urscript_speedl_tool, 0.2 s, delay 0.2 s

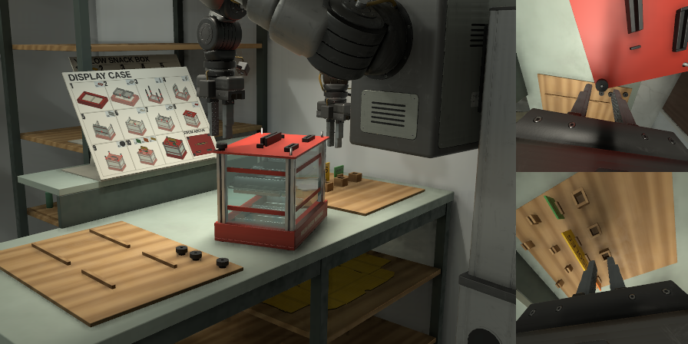R 226 307 1756, 0 100 0, 62 0 -78, 20. L -82 202 1303, 0 100 0, 67 0 -75, 37. Base. Camera 454, 0 22 98, 100 0 0

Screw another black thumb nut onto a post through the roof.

speedl(in_tool([0.000, 0.000, 0.000, 0.00, 0.00, 0.00]), a=5) # right
rq_move(208) # right
speedl(in_tool([-0.097, 0.013, 0.000, 0.01, 0.00, -0.45]), a=5) # left
rq_move(170) # left
set_base([0.000, 0.000, 0.00])
